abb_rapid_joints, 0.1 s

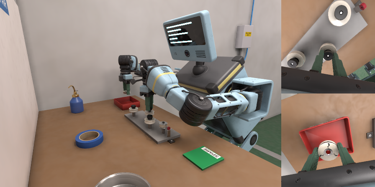R joints 145 58 -84 106 -74 108 -130, 484 -311 946, 0 1 -100, -1 100 1, 48. L joints 127 8 -63 93 92 -116 -148, 473 -2 932, 0 -1 -100, -81 -59 0, 24. Torso joints 251. Base. Camera 843 721 1223, -39 -88 -26, -91 41 -3
T_ROB_R: MoveAbsJ [144.5,58.3,-83.6,106.2,-73.9,107.6,-129.6], vmax, fine, tool0;
T_ROB_R: g_MoveTo 48.1;
T_ROB_L: MoveAbsJ [126.6,7.8,-63.3,93.2,91.8,-116.3,-148.0], vmax, fine, tool0;
T_ROB_L: g_MoveTo 23.5;
Set_torso [250.6];
Set_base [0.0,0.0,0.0];

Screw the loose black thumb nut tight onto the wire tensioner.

T_ROB_R: g_MoveTo 43.2;
T_ROB_L: MoveAbsJ [126.6,7.8,-63.3,93.2,91.9,-116.3,-151.7], vmax, fine, tool0;
T_ROB_L: g_MoveTo 18.7;
Set_base [-0.1,0.0,0.0];
